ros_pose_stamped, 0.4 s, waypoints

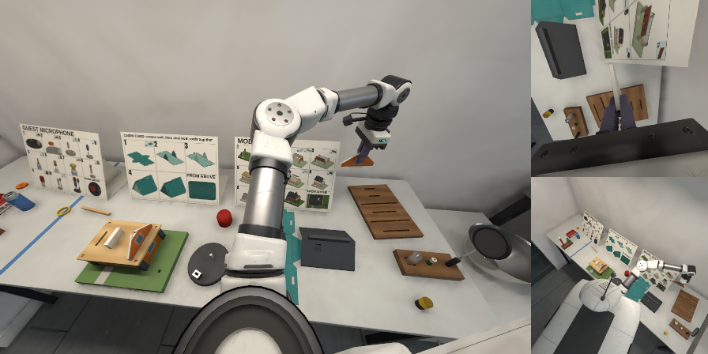R 663 -448 262, 0 0 -100, 99 -17 0, 6. Base. Camera 250 -18 651, 70 -15 -70, -21 -98 0
pose: {position: {x: 0.6627, y: -0.4479, z: 0.2616}, orientation: {x: -0.764, y: -0.645, z: -0.001, w: 0.002}}
gripper: {position: 0.0057}
base: {forward: 0.0000, left: 0.0000, turn_left: 0.000}

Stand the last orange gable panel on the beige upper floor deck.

pose: {position: {x: 0.6629, y: -0.4473, z: 0.2618}, orientation: {x: -0.764, y: -0.645, z: -0.001, w: 0.001}}
gripper: {position: 0.0000}
base: {forward: 0.0116, left: 0.0775, turn_left: -0.001}
